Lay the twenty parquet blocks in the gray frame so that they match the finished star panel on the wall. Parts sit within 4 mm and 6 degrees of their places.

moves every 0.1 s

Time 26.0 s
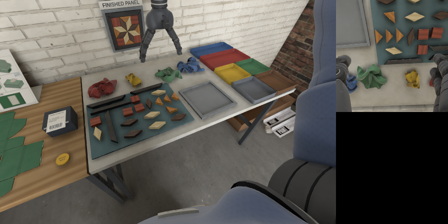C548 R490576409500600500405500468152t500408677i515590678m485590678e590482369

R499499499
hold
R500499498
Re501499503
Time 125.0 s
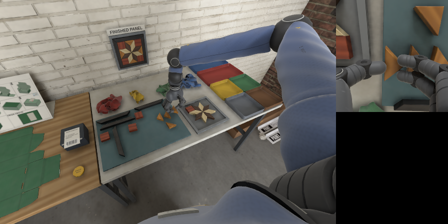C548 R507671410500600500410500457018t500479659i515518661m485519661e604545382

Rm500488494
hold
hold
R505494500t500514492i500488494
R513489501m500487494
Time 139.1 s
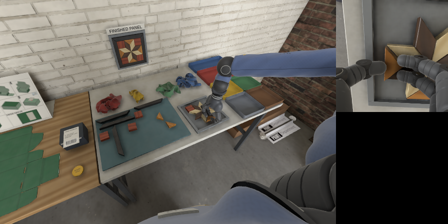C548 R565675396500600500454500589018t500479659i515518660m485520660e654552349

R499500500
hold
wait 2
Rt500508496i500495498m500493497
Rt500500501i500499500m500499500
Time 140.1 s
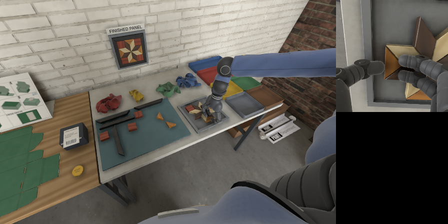C548 R565675396500600500454500589024t500475659i515521660m485523661e654552349

Ri500503500
hold
Rt500501500
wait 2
R500489498
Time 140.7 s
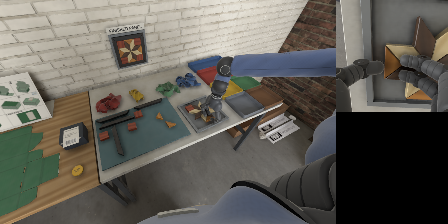C548 R565675396500600500454500589026t500475659i515523660m485524661e654552349

R499480498e504493496
R495474498500499500500e500491499
R487475497500496500500t500496500i500504500m500504500e496491504
R470481495500490500500t500489500i500511500m500511500e484493516
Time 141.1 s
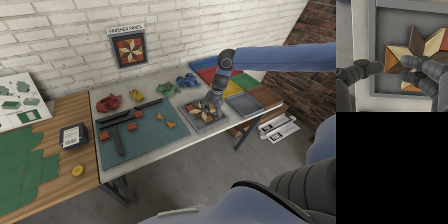C548 R561665395500600501450499587029t500474659i515525660m485525661e654548349

R453488493500484500500t500489500e471495528
R441495492499481499500t500492501i500508500e459497538
R435498491499479499500t500497500e452497541
R432498491500478500500e450498539
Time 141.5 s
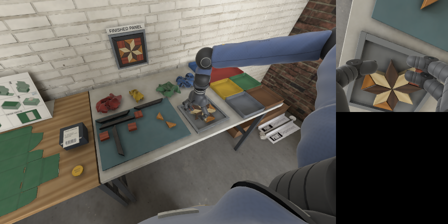C548 R535663391501600500427501568048t500464659i515534660m485534661e636545364

R433498490500477501500e449498535
R434497490500478501500e445496533
R432498489500478500500
R432499488500478500500
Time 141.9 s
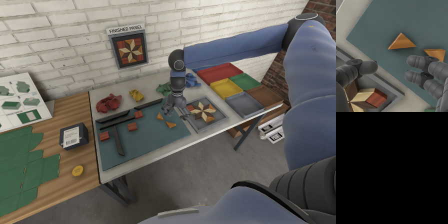C548 R506663387501600500408501540048t500464659i515534660m485535661e610544380

R434499488500478501500e441501523
R435497490500478501500e441497520
R435497492500478501500e439499517
R433498492500478501500e435501514
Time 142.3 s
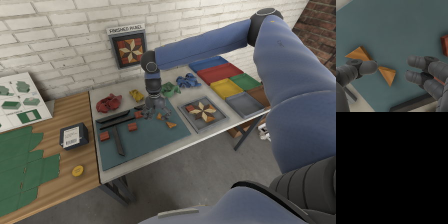C548 R478663383500600500400500507048t500464659i515534660m485535661e582542389

R434502491500478500500e435503511
R435502491501479501500e437502507
R441504491501481501500e444501504
R452509492500484501500e448491500
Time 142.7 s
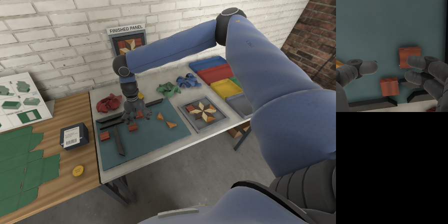C548 R451665379501600500403500476048t500464659i515535660m485535661e554543392

R465512494500488501500e459490498
R480513496501492501500
R491510499
R498507499
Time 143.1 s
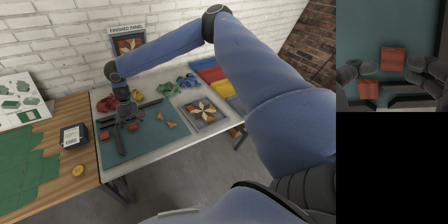C548 R444670379500600500406500467048t500464659i515535660m485535661e541540392

R499503499
hold
hold
hold
hold
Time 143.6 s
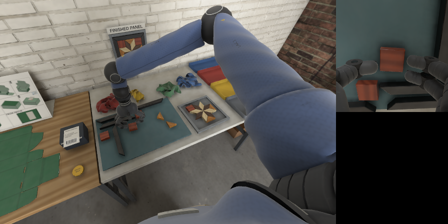C548 R443671379500600500406500467048t500464659i515535660m485535661e541541392

hold
R500499499
R501499499
hold
hold
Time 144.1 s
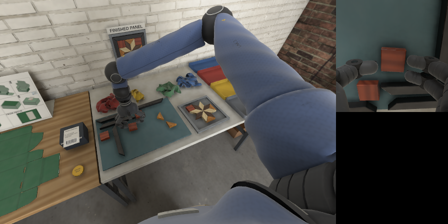C548 R444671379500600500405500467048t500464659i515535660m485535661e542541392

hold
R499505498
R499510498500499500500
R499510498
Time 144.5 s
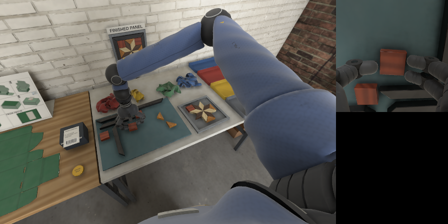C548 R444674378500600500406500466048t500464659i515535660m485535661e541543392

R499507499
R500504499
R500502499
hold
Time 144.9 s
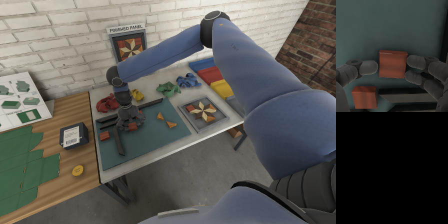C548 R444676378500600500406500466048t500464659i515535660m485535661e541545392

hold
Rt500504500i500496500m500496500
Ri500495500m500495500
Rt500504500i500495500
Rt500504499i500498499m500498499
Rt500505498m500497498
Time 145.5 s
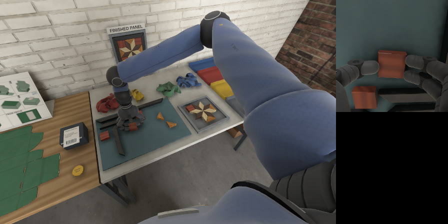C548 R444676378500600500406500466043t500466659i515532661m485532661e541545392

R499495498t500506498i500497498
R499491498t500505499i500497499
R499487498
R499484498
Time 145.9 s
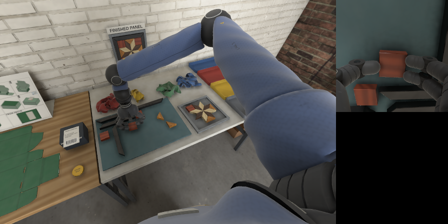C548 R444673378500600500406500466041t500468659i515532660m485532660e542543392

R500486499t500505498i500496499m500496499e500491499
R500490499
hold
Rt500506498i500495499m500495499
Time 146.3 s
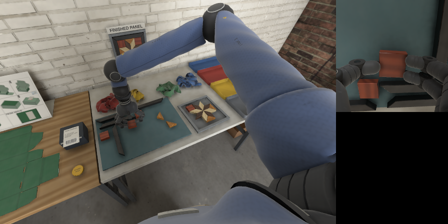C548 R444668378500600500406500467041t500468659i515532660m485532660e542540392

hold
Rt500507497i500494498m500494498
hold
Rt500509497i500493498m500493498
hold
R499498499
Rt500510495i500492497m500492497
hold
Rt500511495i500491497m500491497
hold
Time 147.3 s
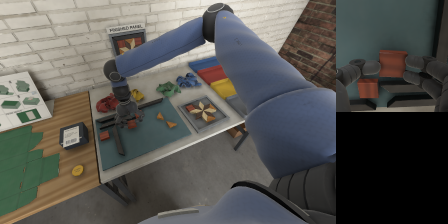C548 R444668378500600500406500466041t500469659i515532660m485532660e542540391

R502496499t500512494i500490496m500490496
R507492499
R521488500
R539486501500499500500t500514494i500488496m500489496
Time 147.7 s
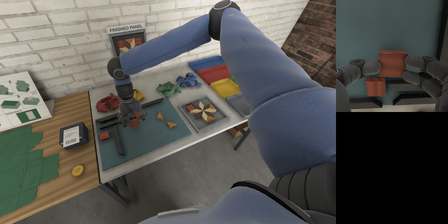C548 R451665379500600500406500466041t500469659i515532660m485532660e547538392

R554487503500498500500e553490498
R561491506500498500500e561491496
R563495507499497499500t500515492i500487495m500487495e561495493
R562499505499497499500e560497490
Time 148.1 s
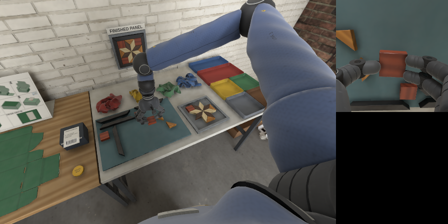C548 R477662382499600500407500462040t500469659i515532660m485532660e572534390

R564500505500498499500e564501487
R564497506500498499500t500516492i500486495m500486495e566500483
R565499505500498499500e565500479
R565500506500498499500e563501476
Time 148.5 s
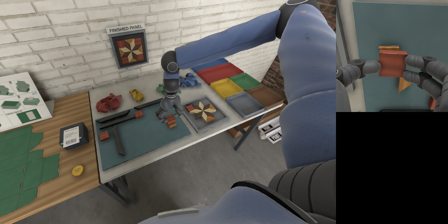C548 R505662384499600500409499459040t500469659i515532660m485532661e600534383

R565498506500498499500e564501472
R565498506500497499500e561502469
R563500506e558505467
R560502506500498499500e554507466
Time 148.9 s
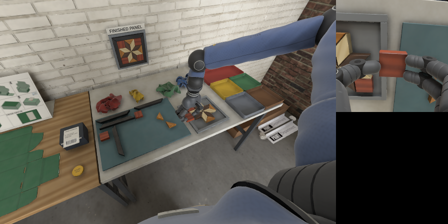C548 R533663388499600500410499456040t500469659i515532661m485532661e627535370

R553506505500498499500e545509469
R542510504e533509476
R527512503500499499500
R514511501
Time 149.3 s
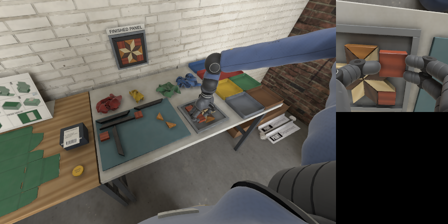C548 R549669390499600500411499454040t500469659i515532661m485532661e642539359

R505508500
R501503500
R499500499
hold
hold
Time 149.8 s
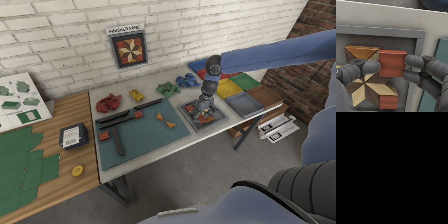C548 R550670390500600500411500454040t500469659i515532661m485532661e642540359

R500504499
R500509499
R500509499
R500507500
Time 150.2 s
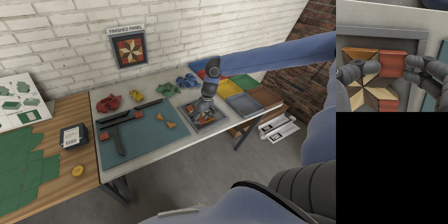C548 R550674390500600500411500454040t500469659i515532661m485532661e642542359

R500504500
R500502500
R500500500
hold
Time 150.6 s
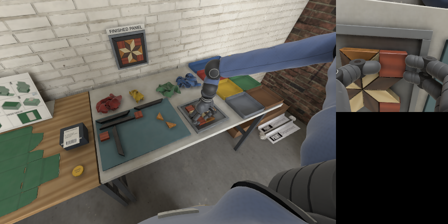C548 R550676391500600500411500454040t500469659i515532661m485532661e642542360

R499499499
R499499499
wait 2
Rt500509496i500493497m500493498
Rt500500499i500499500m500499500
Rt500498500i500502500m500502500
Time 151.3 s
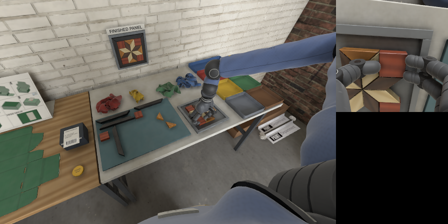C548 R550676391500600500411500454041t500468659i515532661m485532661e642543360

Rt500497500i500503500m500503500
Rt500496500i500504501m500504501
Rt500496500i500502500m500502500
hold
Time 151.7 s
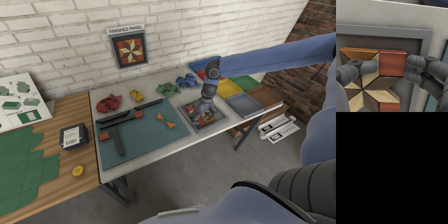C548 R550676391500600500411500454048t500464659i515535661m485535661e642543360

Rt500499500i500500499m500500499
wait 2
R499489499
R498479499e504490496
R495473500500498500500
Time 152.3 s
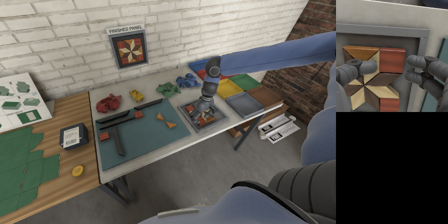C548 R550672391500600500411500454048t500464659i515535660m485535660e642540359

R488473501500495500500
R472480504500488500500
R457489506500481499500
R445495507500477499500e451490534
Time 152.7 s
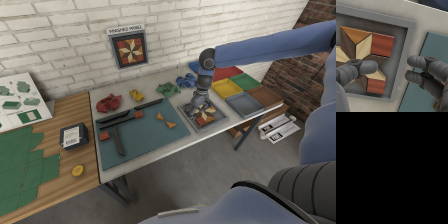C548 R539663393500600500421500439048t500464659i515535660m485535660e633535365

R439498507500475500500e445490534
R437499506500474500500
R436499507500474500500
R437499506500474500500e441497526
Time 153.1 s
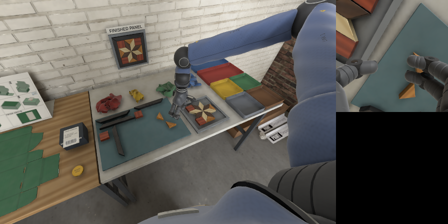C548 R512663396501600500449500414048t500464659i515535660m485535660e608532379

R438498506500474501500e443496521
R438498506501474501500e443497518
R437497507501474501500e441496515
R437497507500474501500
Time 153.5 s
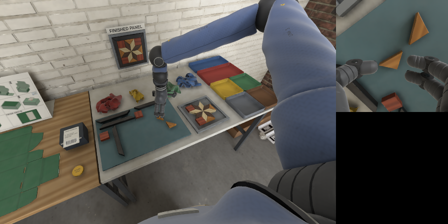C548 R485663399500600500487500401048t500464659i515535660m485535660e581529388

R439498507500474500500
R441500507501475501500
R444503505501477501500e444500504
R456509503501482501500
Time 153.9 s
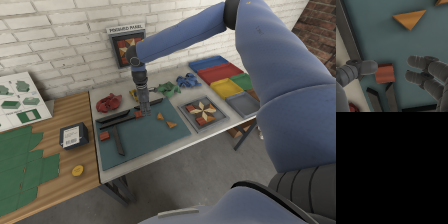C548 R460664402500600499525499403048t500464659i515535660m485535660e555528390

R465513502501486501500
R480514501501491501500
R490511500
R497507499501499500500
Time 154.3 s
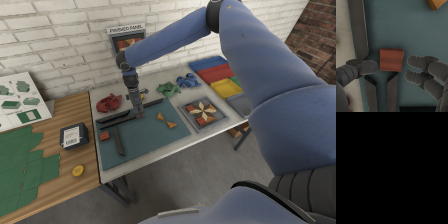C548 R450670403500600499539499408048t500464659i515535660m485535660e545532391

R499503499
hold
hold
hold
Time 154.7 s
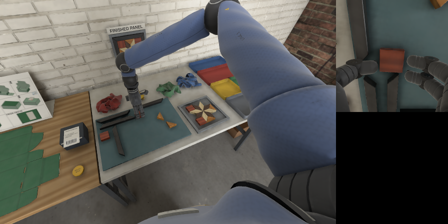C548 R449671403500600500539500408048t500464659i515535660m485535660e544532391

R500503499
R500508499
R500510499
R499508499
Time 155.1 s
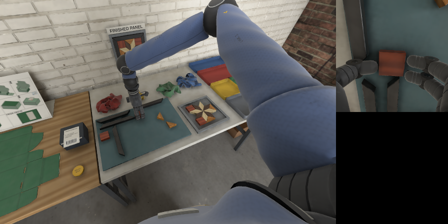C548 R449675403500600500539500408048t500464659i515535660m485535660e543535391

R499505499
hold
hold
Rt500504500i500496500m500496500
Ri500495500m500495500
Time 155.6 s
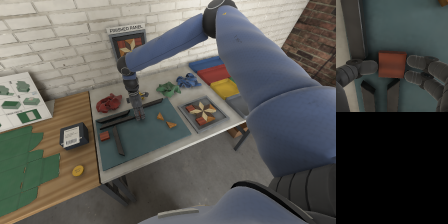C548 R449676403500600500539500408047t500464659i515534660m485534660e543536391

Ri500495500m500495500
Rt500506500i500495500m500495500
Rt500504498i500498499m500498499
Rt500504498m500498499
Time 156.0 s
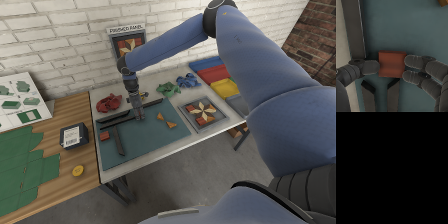C548 R449675404500600500539500408041t500467660i515531660m485531660e543536391

hold
R500496499t500505498i500498499
R500491499t500506498i500497499m500496499
R499487499
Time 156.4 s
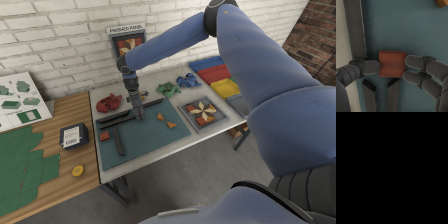C548 R449673404500600500539500408041t500468659i515531660m485531660e543535391

R499485498i500495498m500495498
R499486498t500507497
R498489498
R498493499
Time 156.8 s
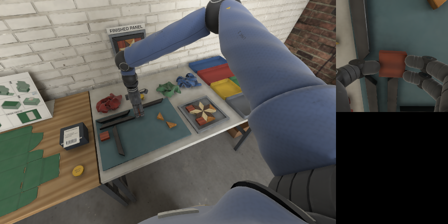C548 R449669403500600500539500408041t500468659i515531660m485531660e544532391

Rt500508497i500493498m500493498
hold
Rt500509496
R501498499
R504494500t500511495i500492497m500492497
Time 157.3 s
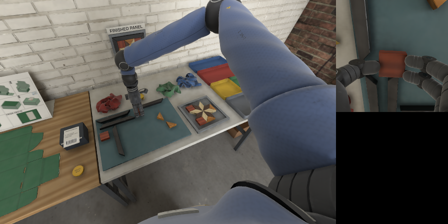C548 R449668403500600500539500408041t500468659i515531660m485531660e544531391

R511490502e510492499
R527487506500499500500t500512495i500491497m500491496
R544487509
R556490512
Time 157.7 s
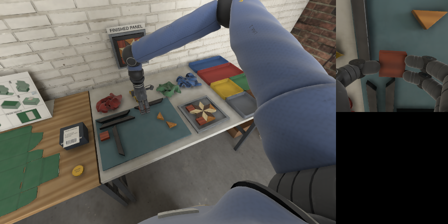C548 R461663406500600500540500408041t500468659i515531660m485531660e556526390

R561496514499499500500t500513494i500490496m500489496e555495495
R561498514e553495493
R561498514500499500500t500514494i500489496e552498491
R561499513500499499500e552499489
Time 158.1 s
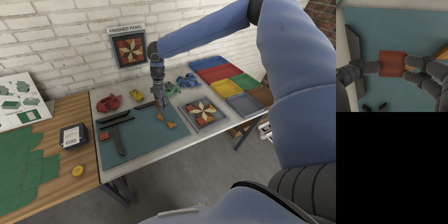C548 R487663413499600500542500409041t500468659i515531660m485531660e580524387

R562499514500499499500t500515493i500488495m500488495e550499487
R563498514e550500485
R562499514500499499500e545502485
R560498514t500516492i500487495m500487495e545508484
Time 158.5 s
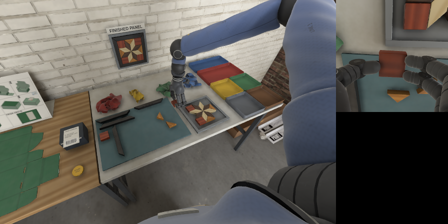C548 R514663420499600500543500410040t500468659i515531660m485531660e601524381

R560498514500499499500e548516482
R560499514500499500500e552526479
R559498515500499500500e546524479
R559501515500499499500e535512481
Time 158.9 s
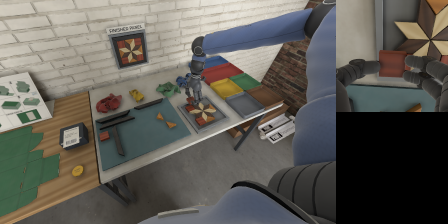C548 R541663427499600499544500410040t500468659i515531660m485531660e623532371

R555504514
R544508511501499499500
R532510508
R519511505
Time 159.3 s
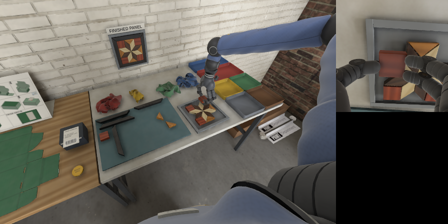C548 R560667433499600499546500411040t500468659i515531660m485531660e633535365

R509509502
R503505499
R500502498
hold
